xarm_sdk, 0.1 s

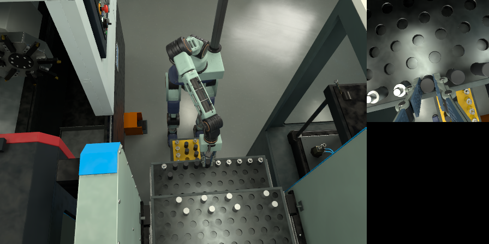R 649 -34 316, 26 -1 -97, -5 -100 0, 24. Base. Camera 1144 -276 1723, -46 10 -88, 13 99 4
arm.set_servo_cartesian([648.7, -34.1, 316.4, 180.0, -15.0, -2.7])
arm.set_gripper_position(147)
base.move(0.0, 0.0, 0.0)

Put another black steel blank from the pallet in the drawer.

arm.set_servo_cartesian([648.9, -34.1, 314.1, 179.9, -15.1, -2.7])
arm.set_gripper_position(86)
base.move(-0.2, 0.0, 0.0)
